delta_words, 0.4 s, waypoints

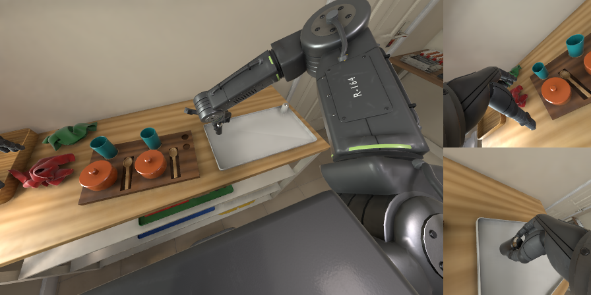R -12 454 425, 0 100 0, 39 0 92, 14, tips 12 20 105, 13 57 105, 5 37 53, -9 35 47, -18 35 43. L -477 293 157, 0 100 0, 34 0 -94, 81, tips 13 10 103, 18 -89 104, 3 -90 105, -11 -90 102, -24 -88 86. Base. Head -20 55. Camera 1403, 0 82 57, 100 0 0

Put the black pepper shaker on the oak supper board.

R left 94 down 5 near 36 ccw 3 close 14t501514496i502486496m500500500r500500500l500500500 L right 0 B500500500 E501500
